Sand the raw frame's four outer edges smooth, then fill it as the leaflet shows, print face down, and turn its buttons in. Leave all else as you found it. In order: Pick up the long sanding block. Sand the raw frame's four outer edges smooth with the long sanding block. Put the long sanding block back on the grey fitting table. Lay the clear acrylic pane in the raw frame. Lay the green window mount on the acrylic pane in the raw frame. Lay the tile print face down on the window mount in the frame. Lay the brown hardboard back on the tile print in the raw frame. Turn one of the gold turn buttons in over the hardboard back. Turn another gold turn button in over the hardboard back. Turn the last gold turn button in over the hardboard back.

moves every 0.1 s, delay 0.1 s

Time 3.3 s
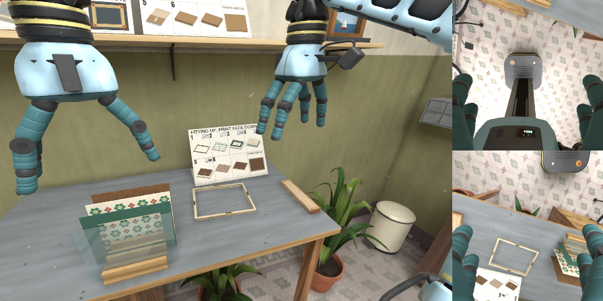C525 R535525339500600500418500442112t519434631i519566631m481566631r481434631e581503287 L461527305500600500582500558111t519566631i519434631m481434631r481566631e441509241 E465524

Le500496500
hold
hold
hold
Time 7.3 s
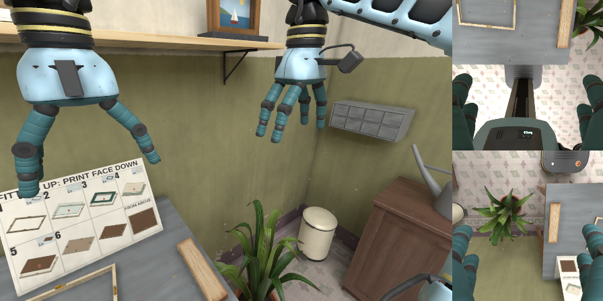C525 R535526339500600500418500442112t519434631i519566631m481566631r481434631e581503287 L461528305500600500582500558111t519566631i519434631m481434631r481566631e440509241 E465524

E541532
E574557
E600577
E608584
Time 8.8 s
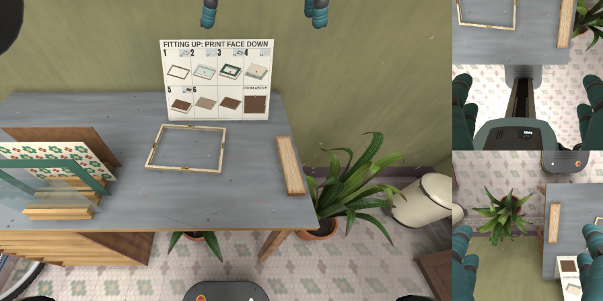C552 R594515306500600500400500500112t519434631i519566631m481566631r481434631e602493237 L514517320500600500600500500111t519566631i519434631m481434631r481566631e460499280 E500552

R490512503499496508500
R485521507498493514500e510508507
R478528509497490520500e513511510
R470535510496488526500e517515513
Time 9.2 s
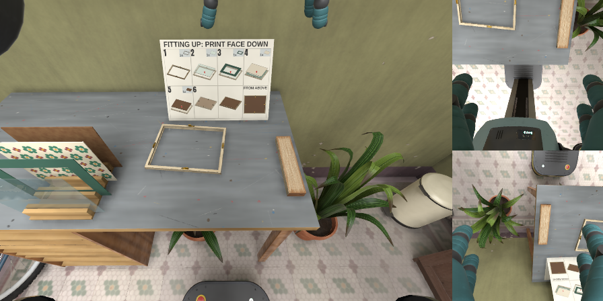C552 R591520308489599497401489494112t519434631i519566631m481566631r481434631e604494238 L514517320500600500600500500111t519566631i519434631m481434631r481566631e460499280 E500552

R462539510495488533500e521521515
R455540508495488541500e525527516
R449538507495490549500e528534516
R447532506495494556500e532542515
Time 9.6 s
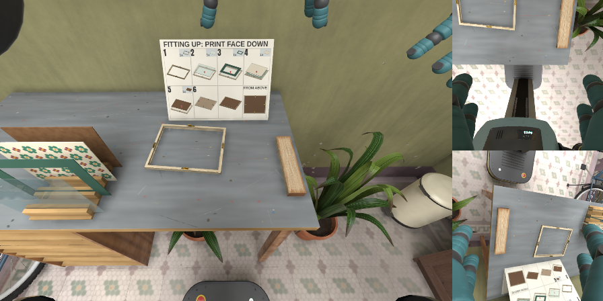C552 R576534311452587487415450482112t519434631i519566631m481566631r481434631e611501243 L514517320500600500600500500111t519566631i519434631m481434631r481566631e460499280 E500552

R450526507496499563500e534551513
R460521510500504567500e535562508
R476522515506511567500e532569503
R493527518513518562500e527574497
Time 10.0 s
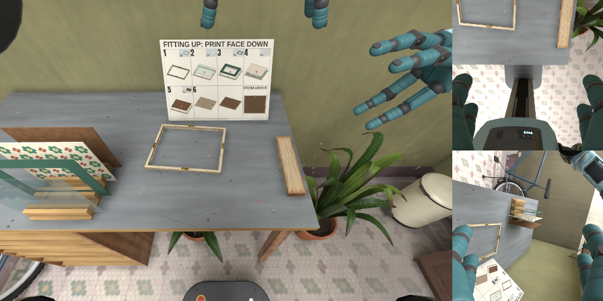C552 R559542314406531483472406483112t519434631i519566631m481566631r481434631e622517247 L514517320500600500600500500111t519566631i519434631m481434631r481566631e460499280 E500552

R505535517519525553500e521575489
R511543514523530543500e515573485
R510549510524535534500e506572481
R506555507523540526500
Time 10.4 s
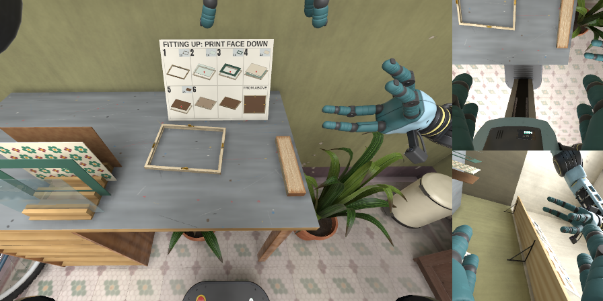C552 R560551320403475506521409465112t519434631i519566631m481566631r481434631e629542245 L514517320500600500600500500111t519566631i519434631m481434631r481566631e460499280 E500552

R498559507520544518500e493571479
R490566512513548510500e486570480
R480575527502550498500e478569485
R469582547488544484500e475560498
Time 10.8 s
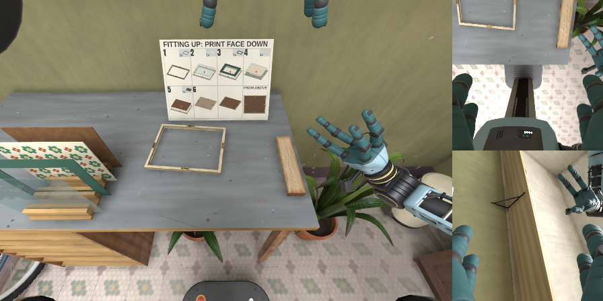C552 R561574326430445546512428431112t519434631i519566631m481566631r481434631e628567238 L514517320500600500600500500111t519566631i519434631m481434631r481566631e460499280 E500552

R464581561476531474500e477545513
R466575564468517469500e482528526
R473567560465508468500e487514533
R480559550464503468500e490506537
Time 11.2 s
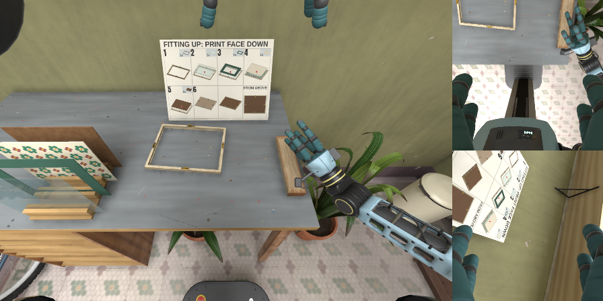C552 R550602347442479578468417454112t519434631i519566631m481566631r481434631e619586241 L514517321500600500600500500111t519566631i519434631m481434631r481566631e460499280 E500552

R485552539464500469500e490501539
R488545527464497469500e490497540
R491537517465495470500e489493541
R495531507467493470500
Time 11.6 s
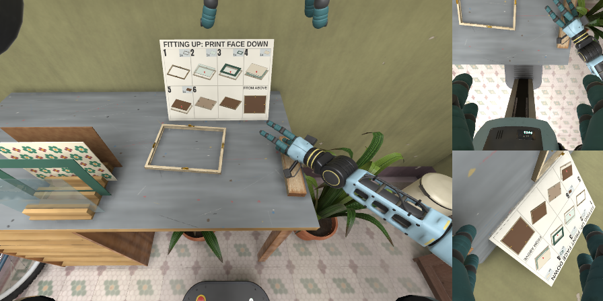C552 R544621361443533576439422487112t518436632i519566631m481566631r481434631e615588254 L514517320500600500600500500111t519566631i519434631m481434631r481566631e460499280 E500552

R500522499469492471500
R504519492470491472500t502490497
R509513486471491473500t504483495
R513506483473491475500t505478493e489483532
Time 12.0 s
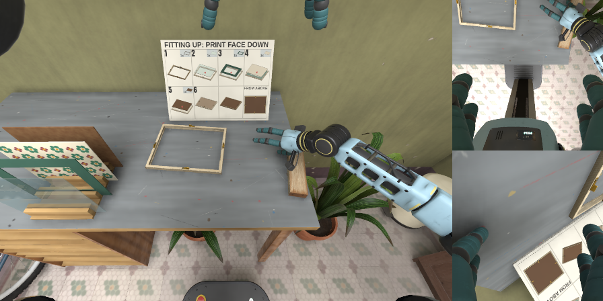C552 R544628361455573552416446503101t514449635i519566631m481566631r481435632e612584268 L514518321500600500600500500111t519566631i519434631m481434631r481566631e461499281 E500552

R516499482475492477500t506478492e489481530
R518492482478492479500t504484493e490481526
R518482482481493480500t502495498e491480523
R517478482483494482500t500504502e492480520
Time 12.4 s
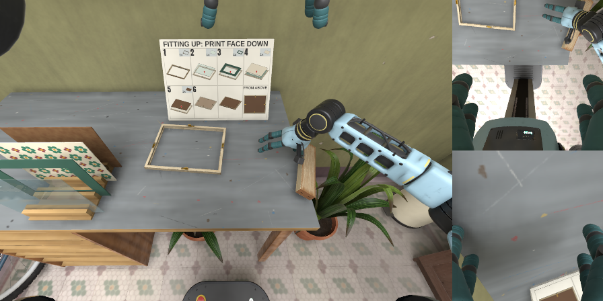C552 R549628353475594524404474505112t520425627i519566631m481566631r481434631e608578277 L514517320500600500600500500111t519566631i519434631m481434631r481566631e460499279 E500552

R516478483485495484500t499508504
R514480486487495486500t499507503
R513482490490496488500
R510485492493497491500
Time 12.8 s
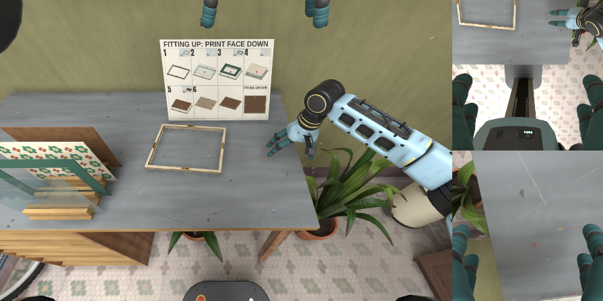C552 R556621348493600506400493501112t519433631i519566631m481566631r481434631e606572283 L514517320500600500600500500111t519566631i519434631m481434631r481566631e460499280 E500552

R507489494495499494500
hold
hold
hold
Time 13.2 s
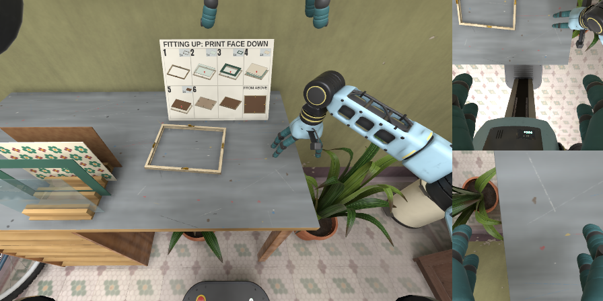C552 R558618346499600500400499500112t519433631i519566631m481566631r481434631e605569285 L514517320500600500600500500111t519566631i519434631m481434631r481566631e460499279 E500552

R499499499500500499500
hold
hold
hold
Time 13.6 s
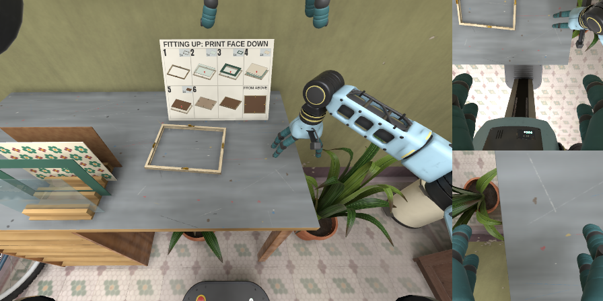C552 R558618346500600500400500500112t519433631i519566631m481566631r481434631e605569285 L514517320500600500600500500111t519566631i519434631m481434631r481566631e460499279 E500552

hold
B497500500
B490500500
B480500500
B469500500
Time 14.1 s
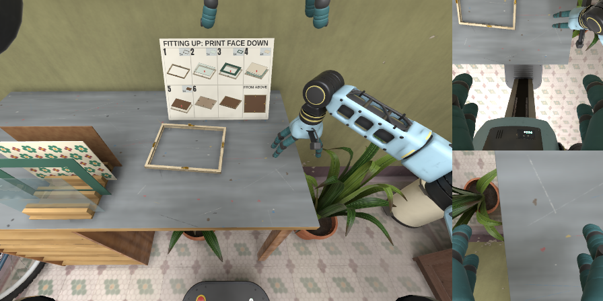C552 R558618345500600500400500500112t519433631i519566631m481566631r481434631e605569284 L514517320500600500600500500111t519566631i519434631m481434631r481566631e460499278 E500552

B459500500
B450500500
B443500500
B438500501
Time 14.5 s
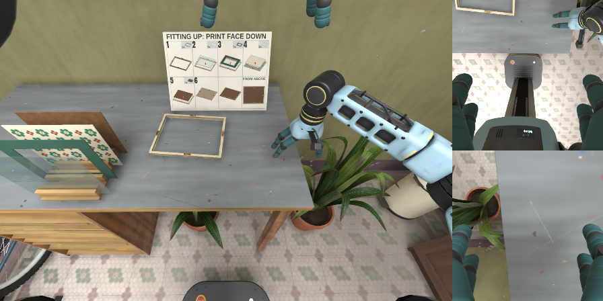C552 R558618345500600500400500500112t519433631i519566631m481566631r481434631e605569284 L514517319500600500600500500111t519566631i519434631m481434631r481566631e460498278 E500552

B435500501
B434500500
B434500500
B436500500
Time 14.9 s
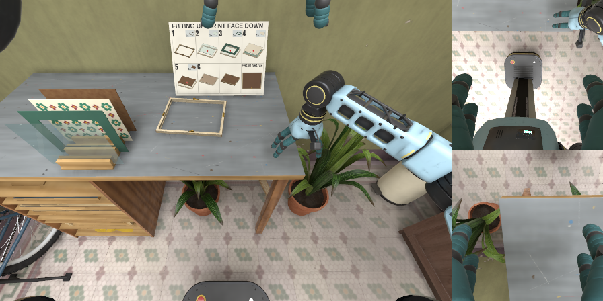C552 R558618346500600500400500500112t519433631i519566631m481566631r481434631e605569285 L514517320500600500600500500111t519566631i519434631m481434631r481566631e460499279 E500552

B440500500
B446500500
B453500500
B462500500
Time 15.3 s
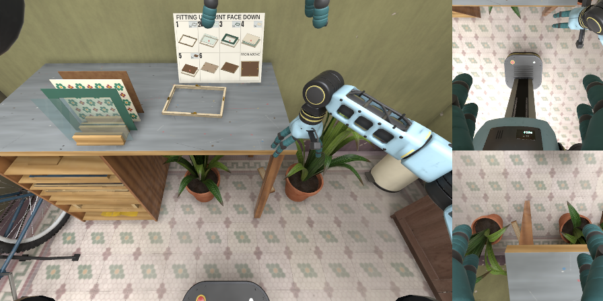C552 R558618346500600500400500500112t519433631i519566631m481566631r481434631e604569286 L514517320500600500600500500111t519566631i519434631m481434631r481566631e460499281 E500552

B471500500
B482500500
B493500500
hold
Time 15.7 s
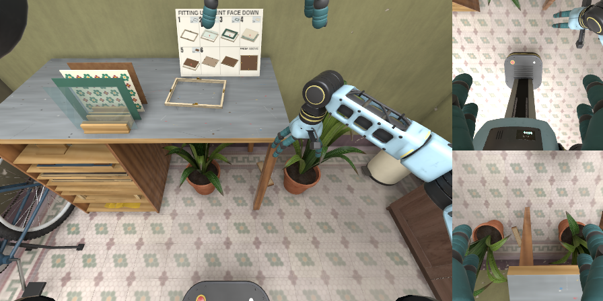C552 R558618347500600500400500500112t519433631i519566631m481566631r481434631e604569287 L514517321500600500600500500111t519566631i519434631m481434631r481566631e461499281 E500552

hold
L492506498500503500500 B500500500
L484513492500507500500
L472524489500513500500
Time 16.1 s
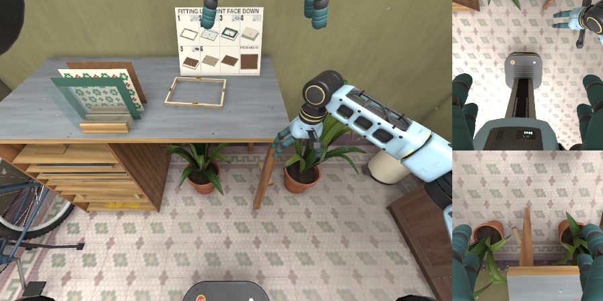C552 R558618346500600500400500500112t519433631i519566631m481566631r481434631e604569285 L514518320500600500600500500111t519566631i519434631m481434631r481566631e459499279 E500552

L462533490500518500500
L457540492500521499500
L456542492500522499500
L456542491499522500500
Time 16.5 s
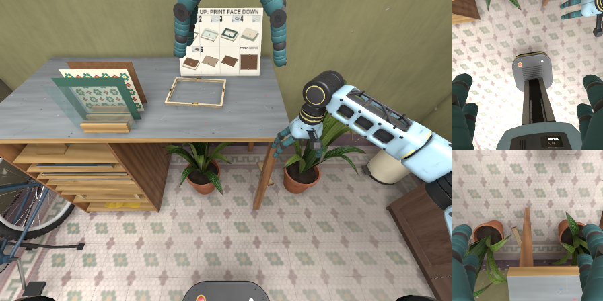C552 R558618346500600500400500500112t519433631i519566631m481566631r481434631e605569286 L503529318500600501598500481111t519566631i519434631m481434631r481566631e440499283 E500552

L457541489499521501500e448519500
L457541489499521501500e451521497
L457541489499521500500e453523495
L456542491499522500500
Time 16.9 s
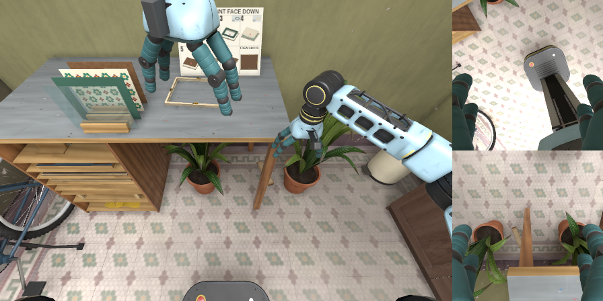C552 R558618346500600500400500500112t519433631i519566631m481566631r481434631e605569285 L488543315500600500590500456111t519566631i519434631m481434631r481566631e420506283 E500552

L456542491500522500500
L457542491500522500500
L457541490500521501500
L457541490499521501500
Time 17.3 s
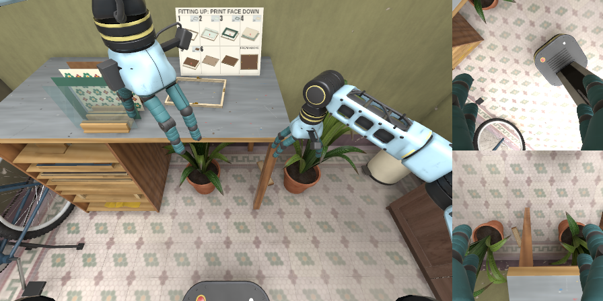C552 R558618346500600500400500500112t519433631i519566631m481566631r481434631e605569285 L473559312501600501575500434111t519566631i519434631m481434631r481566631e404516280 E500552

L457541490499521501500
L457541490499521501500e467529475
L458541490500521500500e470528471
L458542490500521500500
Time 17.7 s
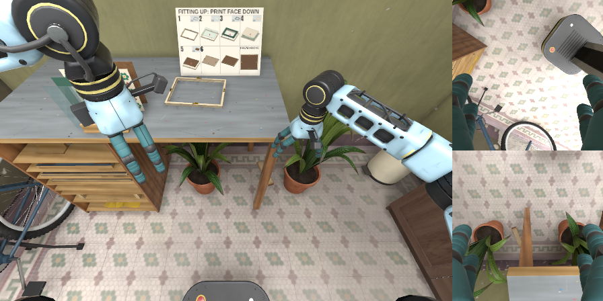C552 R558618346500600500400500500112t519433631i519566631m481566631r481434631e605569285 L458573309500600500555500417111t519566631i519434631m481434631r481566631e391527273 E500552

L458542490500522501500
L458541491500522501500
L458541491500521501500
L457541491500521501500
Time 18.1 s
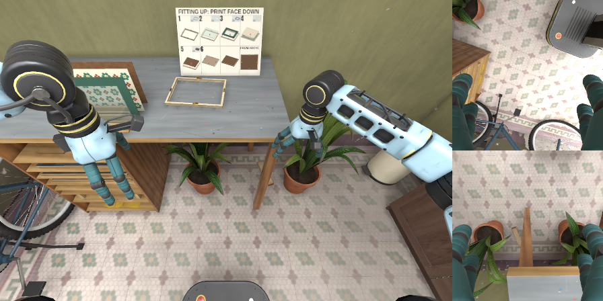C552 R558618346500600500400500500112t519433631i519566631m481566631r481434631e605569285 L443588306501600500531500405111t519566631i519434631m481434631r481566631e382538261 E500552

L459540490500521501500
L466534491500518501500
L474525493500513501500
L485514497500507501500
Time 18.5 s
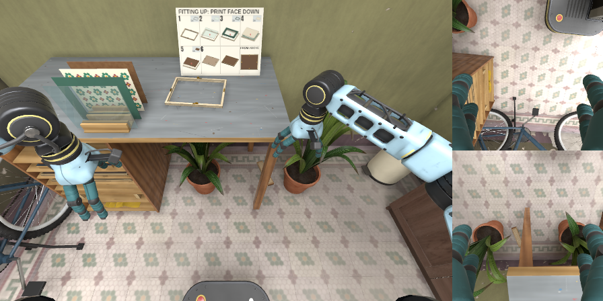C552 R558618346500600500400500500112t519433631i519566631m481566631r481434631e605569285 L429602303500600500507500400111t519566631i519434631m481434631r481566631e377547247 E500552

L493506499
hold
hold
hold
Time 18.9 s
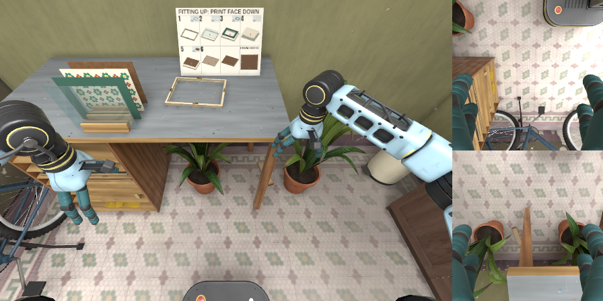C552 R558618346500600500400500500112t519433631i519566631m481566631r481434631e605569285 L425606303500600500501500400111t519566631i519434631m481434631r481566631e376548244 E500552

hold
L501499498
hold
L501499498
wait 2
R500500499
R500502499 L501502499
R500506499e499506501 L501506499e500506501
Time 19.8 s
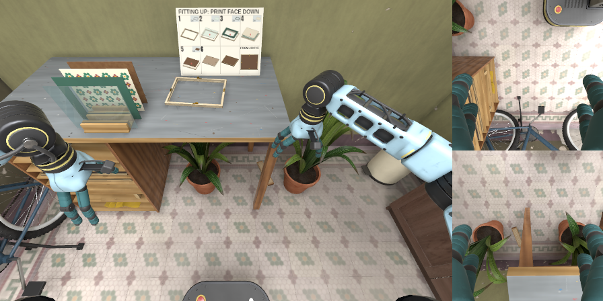C552 R558618346500600500400500500112t519433631i519566631m481566631r481434631e605569286 L425606302500600500501500400111t519566631i519434631m481434631r481566631e376548244 E500552

R501510499e499511500 L501510499e500511501
R501514499e500516501 L500514499e500516500
R501518499e500519500 L500517499e500519500
R500522499e499523501 L500521499e500522500
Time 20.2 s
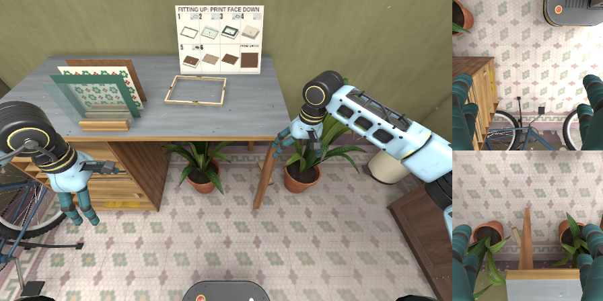C552 R558618346500600500400500500112t519433631i519566631m481566631r481434631e605569286 L425606302500600500501500400111t519566631i519434631m481434631r481566631e376548244 E500552

R500525499e499525500 L501525499e500524501
R500529499e499527500 L501529499e500525501
R501529499e499527500 L501530499e500525501
R501528499e499527500 L500528499e500525501
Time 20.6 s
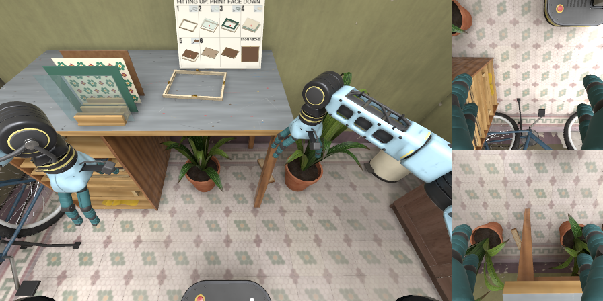C552 R558618346500600500400500500112t519433631i519566631m481566631r481434631e605570286 L425607303500600500501500400111t519566631i519434631m481434631r481566631e376548244 E500552

R501526499e499526500 L500525499e500525500
R500525499e499525501 L500524499e500525500
R500524499e499525501 L501524499e500525501
R500524499e500525501 L501525499e500525501
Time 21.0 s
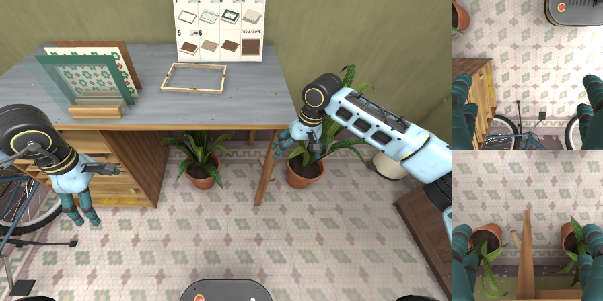C552 R558620346500600500400500500112t519433631i519566631m481566631r481434631e605570285 L425608302500600500501500400111t519566631i519434631m481434631r481566631e376548244 E500552

R500525499e500526500 L501525499e500525501
R501526499e500526500 L500526499e500526500
R501527499e499527500 L500527499e500526501
R501526499e499526500 L500525499e500525501
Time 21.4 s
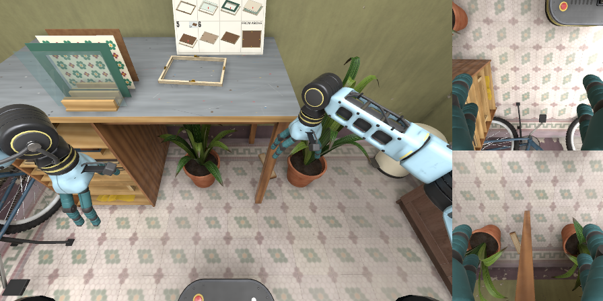C552 R558619346500600500400500500112t519433631i519566631m481566631r481434631e605570285 L425608302500600500501500400111t519566631i519434631m481434631r481566631e376548244 E500552

R500523499e499524501 L500522499e500524501
R500524499e499524501 L501523499e500524501
R500524499e499525501 L501524499e500524501
R500524499e499525500 L501525499e500524501
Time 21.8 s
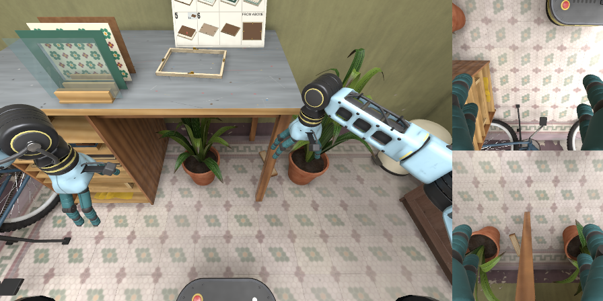C552 R558620346500600500400500500112t519433631i519566631m481566631r481434631e605570285 L425608302500600500501500400111t519566631i519434631m481434631r481566631e376548244 E500552

R500522499e500524501 L500523500e500524501
R500524499e500525500 L500524499e500525500
R501525499e500526500 L500524499e500525500
R501525499e499526500 L500525499e500525500
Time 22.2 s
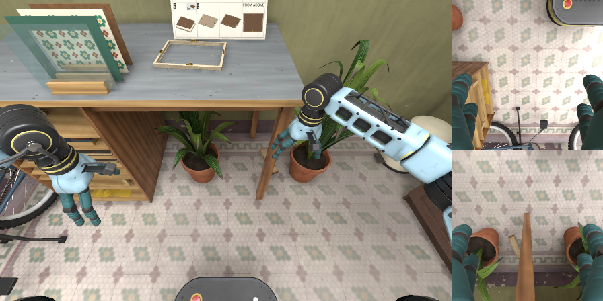C552 R558619346500600500400500500112t519433631i519566631m481566631r481434631e605570285 L425608303500600500501500400111t519566631i519434631m481434631r481566631e376548244 E500552

R501524499e499525500 L500524499e500525501
R500524499e499524501 L501524499e500524501
R500524499e499524501 L501524499e500524501
R500524499e499524501 L501524500e500524501
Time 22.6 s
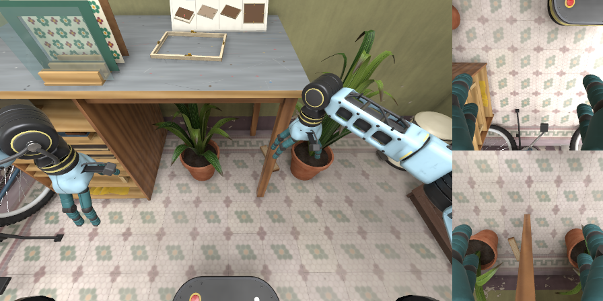C552 R558620346500600500400500500112t519433631i519566631m481566631r481434631e605570285 L425608302500600500501500400111t519566631i519434631m481434631r481566631e376549244 E500552

R500523499e499525501 L500523499e500524500
R500523500e499524501 L500523499e500524500
R500524500e499525501 L500524499e500524500
R501524499e500525500 L500524500e500524501
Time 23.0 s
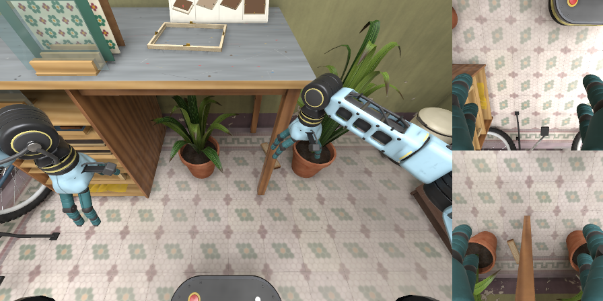C552 R558619346500600500400500500112t519433631i519566631m481566631r481434631e605570285 L425608302500600500501500400111t519566631i519434631m481434631r481566631e376549244 E500552

R501525499e500525500 L500524500e500525501
R501525499e500525500 L501524499e500525501
R500525499e499525501 L501525499e500525500
R500524499e499525501 L500524499e500525500
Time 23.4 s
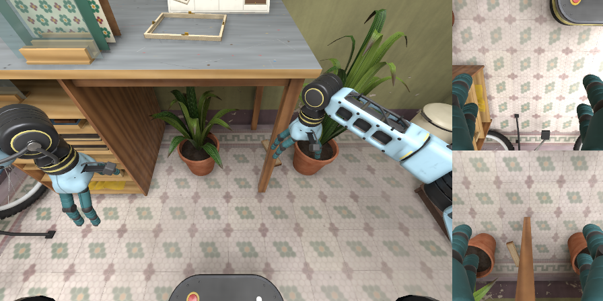C552 R558619346500600500400500500112t519433631i519566631m481566631r481434631e605570286 L425608303500600500501500400111t519566631i519434631m481434631r481566631e376548244 E500552

R500524499e499526501 L500525499e500525500
R500525500e499526500 L500525499e500525500
R500525500e499525500 L501525499e500525501
R500523499e500524500 L501523500e500524501
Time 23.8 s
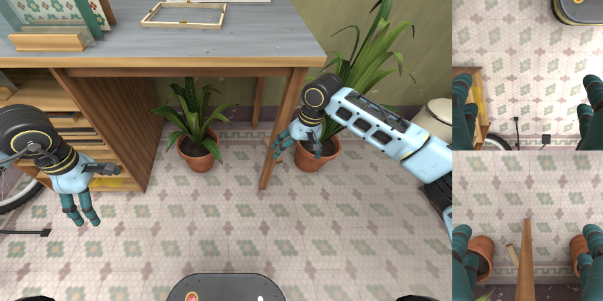C552 R558619346500600500400500500112t519433631i519566631m481566631r481434631e605570286 L425608302500600500501500400111t519566631i519434631m481434631r481566631e376548244 E500552

R500524499e500524500 L500524499e500524501
R501524499e500524500 L500524499e500524500
R501523499e500525500 L500523499e500524500
R501521499e500524501 L500521500e500524500
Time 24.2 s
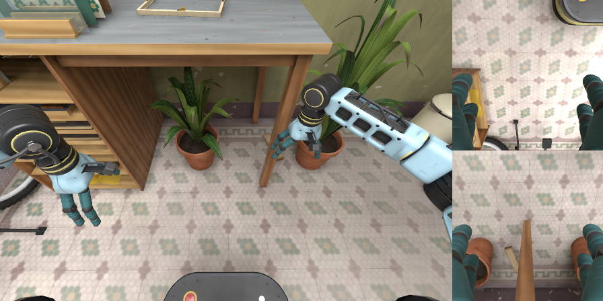C552 R558620346500600500400500500112t519433631i519566631m481566631r481434631e605570286 L425608303500600500501500400111t519566631i519434631m481434631r481566631e376549244 E500552

R500518500e500523501 L500518500e500524500
R500514500e500518501 L500514500e500519500
R500510500e499513501 L501510499e500513500
L501506499
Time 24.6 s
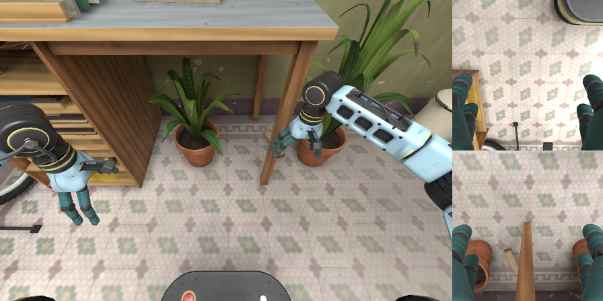C552 R558618346500600500400500500112t519433631i519566631m481566631r481434631e605569286 L425606303500600500501500400111t519566631i519434631m481434631r481566631e376548244 E500552

R500503499
hold
hold
hold
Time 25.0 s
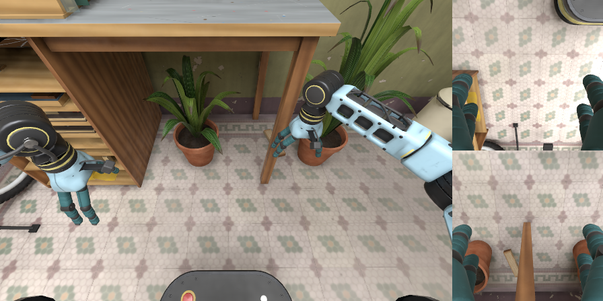C552 R558618346500600500400500500112t519433631i519566631m481566631r481434631e605569286 L425606303500600500501500400111t519566631i519434631m481434631r481566631e376548244 E500552

E498498
E482483
E455459
E428437
E418428
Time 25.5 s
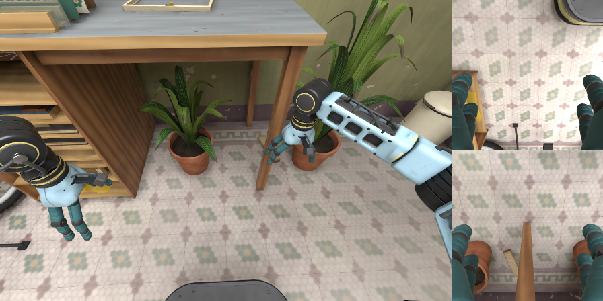C550 R554619348500600500400500496112t519433631i519566631m481566631r481434631e603570289 L423607299500600500505500400111t519566631i519434631m481434631r481566631e376549239 E498550

E430439
hold
hold
hold
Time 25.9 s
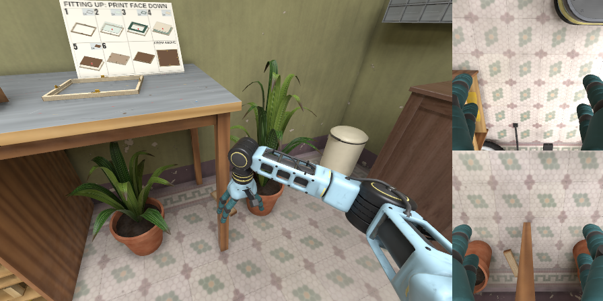C533 R512625354500600500407500463112t519433631i519566631m481566631r481434631e578576315 L405613265500600500537500407111t519566631i519434631m481434631r481566631e380555192 E479533

hold
hold
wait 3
R501502500e500503500 L500502499e500503500
R501506500e500507500 L500506499e500507500
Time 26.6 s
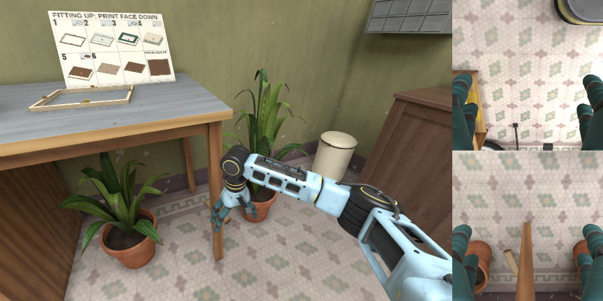C532 R509625354500600500408500461112t519433631i519566631m481566631r481434631e576577316 L404614262500600500539500408111t519566631i519434631m481434631r481566631e381556189 E477532

R501511499e500512500 L500511499e500512500
R500515499e499517500 L501515500e500516500
R500520499e499521500 L501520500e500521501
R500524500e499524500 L501524500e500524501
